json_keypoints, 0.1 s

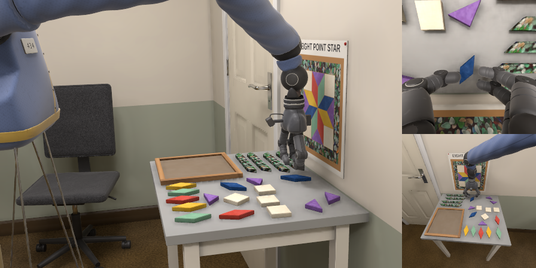R 889 -52 45, 0 0 -100, -3 100 0, 31, tips 0 -28 159, 15 26 160, -15 26 160. Base. Camera 536 -1298 446, 6 97 -22, 100 -7 -4
{"arm": {"points": [889.0, -51.7, 165.0, 889.9, -77.5, 45.0, 888.5, -26.0, 45.0], "thumb": [0.0, -27.6, 158.5], "index": [15.2, 26.4, 160.2], "middle": [-15.2, 26.4, 160.2]}, "base": [0.0, 0.0, 0.000]}

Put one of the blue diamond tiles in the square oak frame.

{"arm": {"points": [886.1, -54.7, 157.6, 886.9, -80.6, 37.6, 885.5, -28.7, 37.6], "thumb": [0.0, -27.3, 158.5], "index": [15.2, 25.9, 160.1], "middle": [-15.2, 25.9, 160.1]}, "base": [0.2, 0.0, 0.000]}
